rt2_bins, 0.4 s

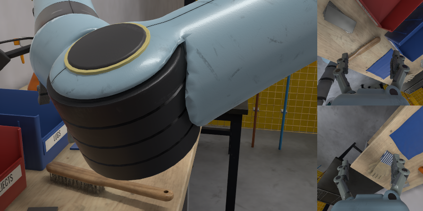R 629 -10 207, 0 0 -100, 0 100 0, 104. L 429 496 150, 23 -1 -97, 97 -5 23, 104. Camera -155 682 398, 78 -52 -35, -55 -83 0

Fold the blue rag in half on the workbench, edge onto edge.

0 128 128 128 128 128 128 0 159 89 113 151 114 63 0
